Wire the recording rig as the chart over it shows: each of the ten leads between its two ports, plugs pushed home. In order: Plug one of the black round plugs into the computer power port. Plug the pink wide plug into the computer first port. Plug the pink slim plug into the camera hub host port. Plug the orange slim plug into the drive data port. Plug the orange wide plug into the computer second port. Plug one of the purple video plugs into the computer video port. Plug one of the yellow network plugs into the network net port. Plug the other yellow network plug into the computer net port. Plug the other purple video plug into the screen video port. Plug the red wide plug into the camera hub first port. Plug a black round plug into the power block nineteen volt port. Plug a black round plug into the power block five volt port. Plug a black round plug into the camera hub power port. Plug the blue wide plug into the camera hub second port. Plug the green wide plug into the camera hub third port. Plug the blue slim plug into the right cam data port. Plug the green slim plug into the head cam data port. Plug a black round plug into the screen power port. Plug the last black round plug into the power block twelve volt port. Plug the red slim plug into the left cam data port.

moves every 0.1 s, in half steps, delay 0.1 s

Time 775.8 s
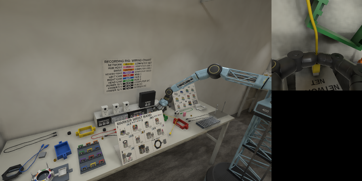C522 R576701574474596497415475453000t500488658i530597675m500508661r470593677e682566542

hold
R500500502r500499500
hold
hold
R497502503t500511493i500498501m500481488
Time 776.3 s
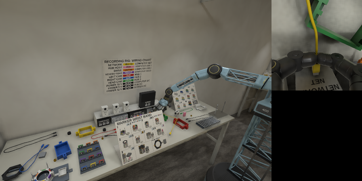C522 R576701574474596497415476453000t500488658i530597675m500508661r470594677e682566542

R495500505502498498500t500513492m500479486
R492500507503496497500
R490500508503494495500m500479485
R492502507503494495500
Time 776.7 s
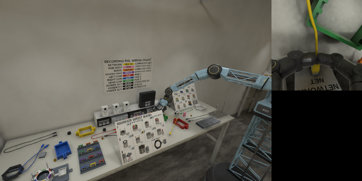C522 R575700574475597497416476451000t500488658i530597675m500508661r470594676e681567542

R492502507
R494502507
R494502509
R494502511
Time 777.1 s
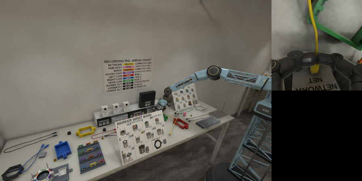C522 R575700575476597496417478449000t500488658i530598674m500508661r470594676e680569541

R494502511504500499500
hold
R494500509
R494500509
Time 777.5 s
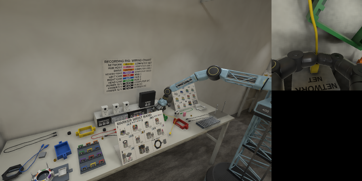C522 R574701575476597497417478448000t500488658i530598674m500508661r470594676e680570541

R494502509
R494502511
hold
hold
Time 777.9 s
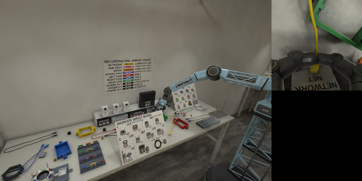C522 R574701576476597497417478448000t500488658i530599674m500508661r470594676e680570541

hold
R497500505
R500500502i500496502r500501500
R500500500t500508494i500502499m500486490r500508496
R503502497t500499498i500510495m500499496r500519489
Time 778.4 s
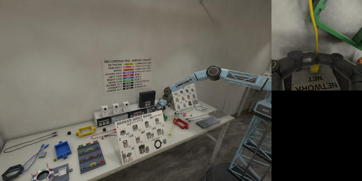C522 R574701576476597497417478449000t500488658i530599674m500508661r470594676e680570541

Rt500492500i500521487m500508499r500522486
R501498496t500492500i500515491m500510499r500517489
R501490494i500515488m500510501r500512491
R504480493i500508493m500504501r500508493
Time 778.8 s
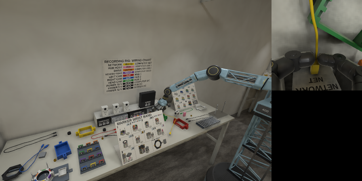C522 R575701575476597498417479449003t500485658i530614666m500511659r470614665e680569541

R504468493
R508454490500496500500
R533440478500474498500
R558426467500452498500r500501500
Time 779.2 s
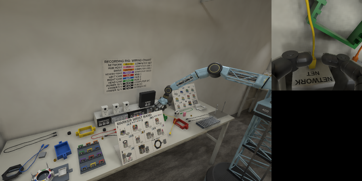C522 R575694573476597498418479447014t500480658i530624657m500518660r470624657e681561541

R573418463500442498500
R576418461500440498500
R574422461500440498500
R574422461500440498500e574438528
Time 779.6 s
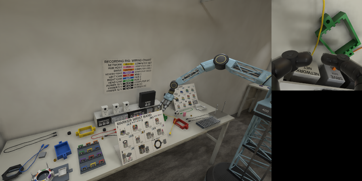C522 R589678566479597492444481420014t500480658i530624657m500518660r470625657e694542547

R576422461500440498500e577442525
R578422461498440498500e575446520
R579422457498440498500e575446514
R577420457498440498500e572446509
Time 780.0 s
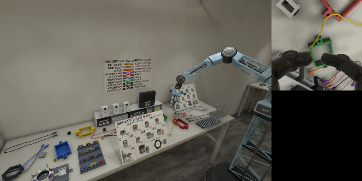C522 R606662558485598486484483403014t500480658i530624657m500518660r470625657e710528552

R576422459500440498500e570450507
R576424459500440500500
R576422459498440500500
R571424462498444498500
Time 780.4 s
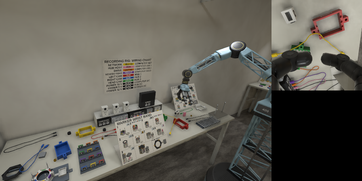C522 R622645549492598482528485405014t500480658i530624657m500518660r470625657e726516553

R544450475498466498500
R517482489
R500500498497498497500
hold
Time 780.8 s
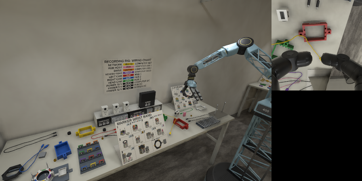C522 R633634543497598481551486415014t500480658i530624657m500518660r470625657e735509552

hold
R500498500
B506500500
B516500500
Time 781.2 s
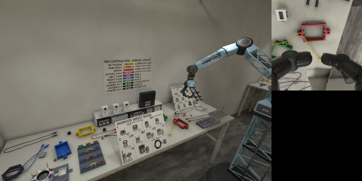C522 R632635543498598480551484416014t500480658i530624657m500518660r470625657e735509552

B528500500
B539500500
B548500500
B556500500
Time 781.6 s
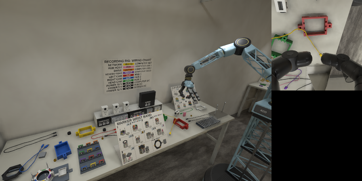C522 R625634540498598480551484416014t500480658i530624657m500518660r470625657e725509547

B562500500
B565500500
B567500500
B566500500
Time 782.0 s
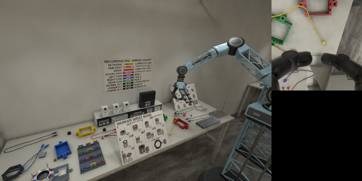C522 R603635529498598480551484416014t500480658i530624657m500518660r470625657e702509536

B563500500
B558500500
B551500500
B542500500
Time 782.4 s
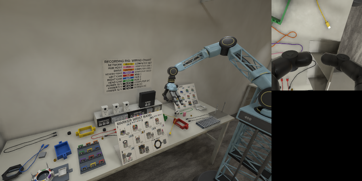C522 R575635515498598480551484416014t500480658i530624657m500518660r470625657e678509524

B532500500
B520500500
B508500500
hold
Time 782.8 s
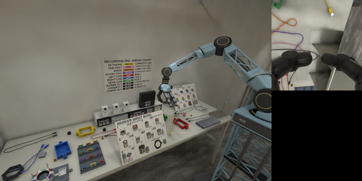C522 R563635509498598480551484416014t500480658i530624657m500518660r470625657e665509517

hold
hold
hold
hold
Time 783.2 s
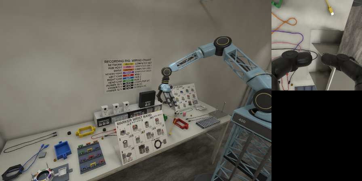C522 R563635508498598480551484416014t500480658i530624657m500518660r470625657e665509517

hold
hold
R519540488500486500500e489498496
R540582478500470502500e487512503
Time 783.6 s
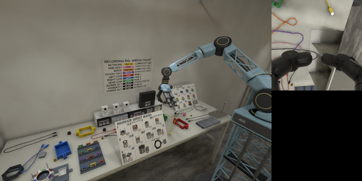C522 R563635509498598480551484416014t500480658i530624657m500518660r470625657e665509517

R549600474500464502500e494532517
R550596476500464502500e500544527
R550594478500464502500e500548527
R550594476500466502500e499548524
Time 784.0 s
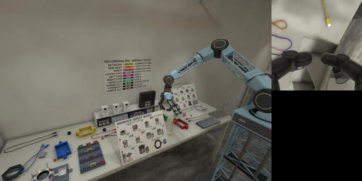C522 R571651504501598480568484428014t500480658i530624657m500518660r470625657e663515520

R551594474500466502500e497550524
R551594474500464502500e493550521
R549596474500464502500e488554520
R542588476500468502500e485550515
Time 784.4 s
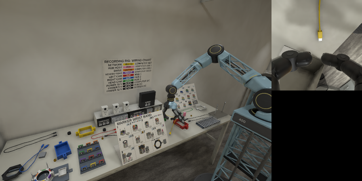C522 R582672499505598480585485449014t500480658i530624657m500518660r470625657e662527525

R526554485500480502500e490530508
Re499512504
hold
hold
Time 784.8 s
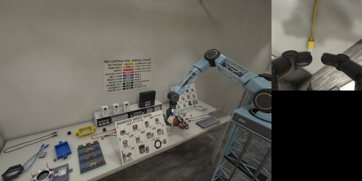C522 R589687495507598480593486466014t500480658i530624657m500518660r470625657e660534528

R500500500
hold
R500514502
R497540503
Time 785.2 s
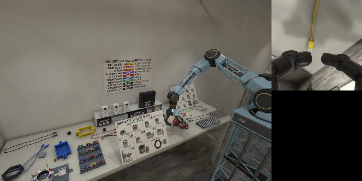C522 R589686495507598480593486466014t500480658i530624657m500518660r470625657e660534528

R495558503
R497558503502500500500
R500548502e483538504
R502540500
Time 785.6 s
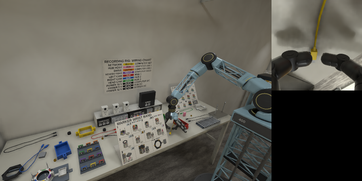C522 R588698496508598481593486466014t500480658i530624657m500518660r470625657e656542529

R500530500
R498522498
R498516498
R500512500
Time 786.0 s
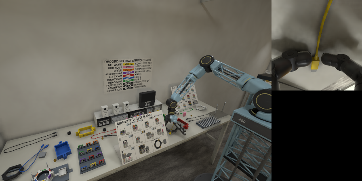C522 R588704496507598481593486466014t500480658i530624657m500518660r470625657e654547530

R500510502
hold
hold
Rt500500501m500498500
Rt500504501m500495500
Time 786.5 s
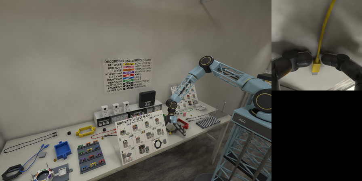C522 R588706496507598481593487466013t500481657i530624657m500518660r470625657e653548529

Rm500495500
Rm500495500
Rt500503501m500495500
Rt500503501m500495500
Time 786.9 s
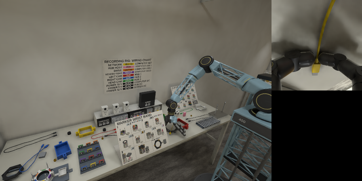C522 R588706496507598481593487466004t500485657i530624657m500512660r470625657e653548529

Rt500503501m500495500
Rt500500501m500499500
Rt500501500i500499501m500496498r500499501
R500502498t500502499i500493506m500494497r500495504
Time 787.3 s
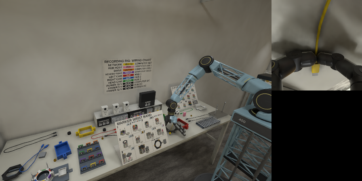C522 R588706496507598481593487466000t500487658i530624657m500509661r470625657e653548529

Rr500492507
R500500498i500492506m500494497r500493506
Ri500492506r500492506
Ri500492506m500495497
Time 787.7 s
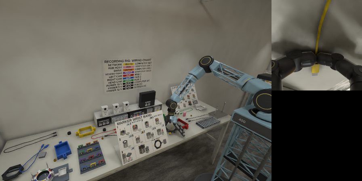C522 R588706496507598481593487466000t500487657i530616664m500508661r470617663e653548529

R500498498i500492505m500496498r500498502
R500492498i500495503r500498501
R500482500t500501499i500499501
R500472500i500501499r500499500
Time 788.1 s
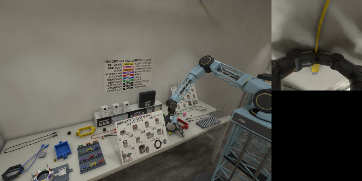C522 R588705496507598481593486466000t500487658i530608669m500508661r470612667e653548529

R500464500i500501499r500499501
R502462500
R502466500
R500480500i500501499r500500499
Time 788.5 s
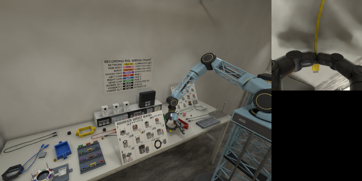C522 R588697496507598481593487466000t500486658i530609668m500508660r470611668e655542529

Rr500502499
Rr500500499
Ri500501500
R500490500t500503499m500496498r500500499
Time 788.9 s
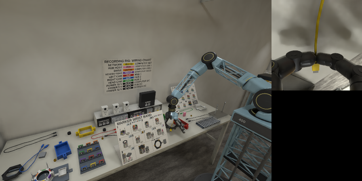C522 R588696496507598481593486466000t500486658i530610668m500508660r470611668e656540528

R498452502500504500500t500504498i500495503m500493496r500496503e521474498
R492412507500508500500i500492505r500493504
R494392511498510500500t500505497i500492505m500492495r500492505
R492394510498512500500t500506497i500492505m500490494r500492505
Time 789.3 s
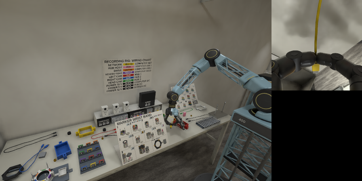C522 R587686497507598481592487463000t500487658i530606670m500508660r470607670e660534528

R486400517498522500500t500507496i500493503m500489493r500492504e528428475
R477406524496532499500t500508496m500487492e517428469
R464412533496544501500t500509495i500496501m500486491r500496502
R456420542496556501500i500498501m500485490r500498501
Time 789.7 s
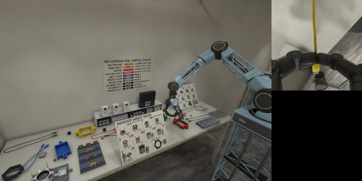C522 R584664500503598479585486449000t500487658i530597675m500508660r470597675e666517522

R453428549496564501500m500484490e507454475
R448436550495568503500i500499501e483438455
R445442548495570505500e472436449
R443446547497572505500t500509494r500499500e478452459
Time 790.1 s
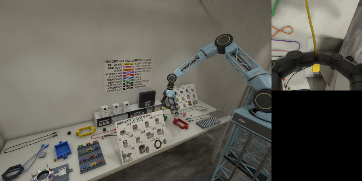C522 R574648510492597477554485417000t500487658i530595676m500508660r470595676e666506515

R446460552499570506500
R446478552499570506500
R444502549499570506500
R445524548501570504500
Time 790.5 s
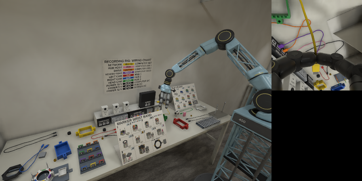C522 R560640522476596485498484401000t500487658i530595676m500508660r470594676e661498508

R447544548503570505500
R447558546503570505500
R452566545503566505500
R456568544505562505500
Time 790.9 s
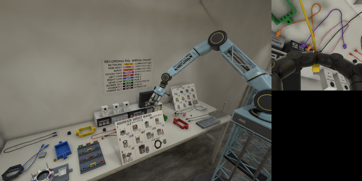C522 R548650533469595499449483416000t500487658i530595676m500508660r470594676e646500502

R459574538505556503500
R460582534505552503500
R468594526506542501500
R478602518506530501500
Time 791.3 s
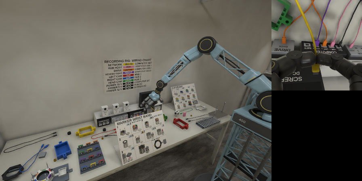C522 R539666542469594513420482443000t500487658i530595676m500507660r470594676e625509495

R487604512504520501500
R494604509504512501500
R496596509504506501500
R495586505502502500500
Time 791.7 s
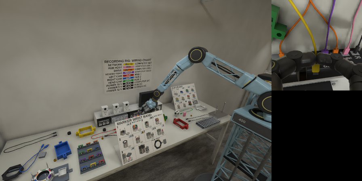C522 R536685545471594519413482454000t500487658i530595676m500507660r470594676e611526493

R497570505502502500500
R499554506
R499532504
Rt500508496i500499500m500487492
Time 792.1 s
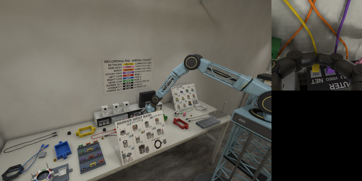C522 R534701546471594520412482456000t500487658i530595676m500507660r470594676e606539495

Rt500505497m500491495r500499501
R500500498t500505498m500492496
hold
hold
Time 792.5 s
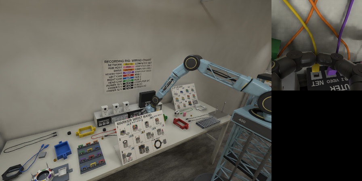C522 R534701547471594520412482456000t500487658i530594676m500507661r470594677e606540495

R500500500498500498500i500501500r500501500
R497500503495498497500
R494500507489496496500
R494498511487496493500
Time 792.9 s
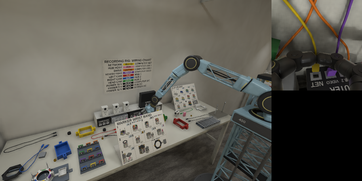C522 R534702547473595517412483455000t500487658i530595676m500508661r470595677e607541496

R494496511489496494500t500505497
R492498509t500506496m500490494r500500499
R496500509t500505497m500491495
R496500507t500506496m500490494
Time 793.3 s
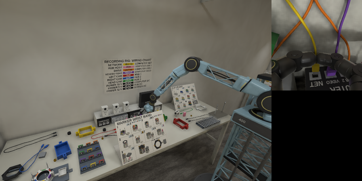C522 R533701549476596511413483454000t500487658i530595676m500508661r470594677e610544501

R497500505m500489493
R497500505t500505497m500491495
Rt500506496m500490494
R499500504t500507496m500488493
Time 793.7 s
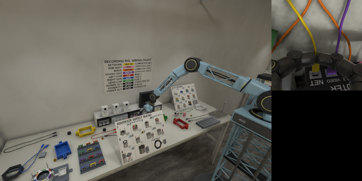C522 R532701550475596511413483454000t500487658i530595676m500508661r470595676e610545502

hold
R498500502
R498500502t500506496m500490494r500500501
Rt500507496m500488493
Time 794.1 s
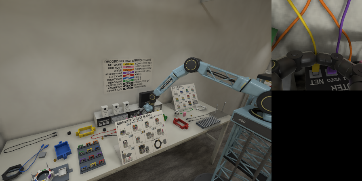C522 R532701551475596511413483454000t500487658i530595676m500508661r470594676e610546502

hold
hold
hold
R500500502
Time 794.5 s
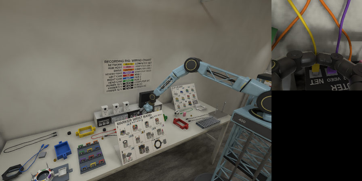C522 R532701551475596511413483454000t500487658i530595676m500507661r470594677e611546502

hold
R497500503
Rt500508495m500487492r500500499
Rt500509495m500485491
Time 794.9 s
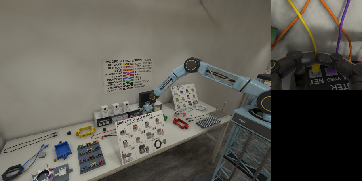C522 R531701551475596511413483454000t500487658i530595676m500507661r470594677e611546502

R500500502t500510494m500484490
hold
hold
hold
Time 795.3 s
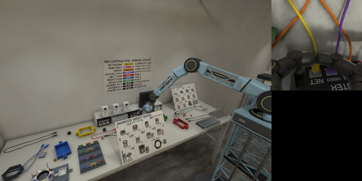C522 R531701551475596511413483454000t500487658i530595676m500507661r470594676e610546502

R499500504500498500500t500513492m500480486
R496498507500494500500m500479485
R494496509500492500500t500513491
R494496511500490500500
R494496511500490500500
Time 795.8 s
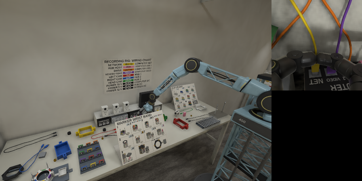C522 R531701551475596510414483452000t500488658i530595676m500508661r470594676e612547503

R494498507
R494498507
R494498509
R494498511
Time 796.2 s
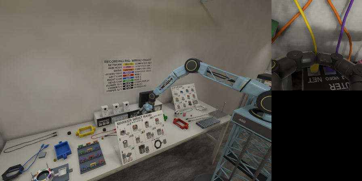C522 R531701552475597508416483448000t500487658i530595676m500507661r470594676e613548505

hold
R492496510
hold
R494498511
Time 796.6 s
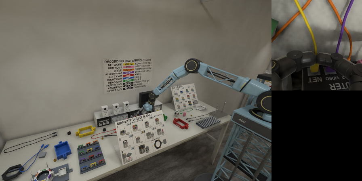C522 R530701553475597508416483448000t500487658i530595676m500507661r470594676e613549505

R494498509
R494498511
R494498511
hold
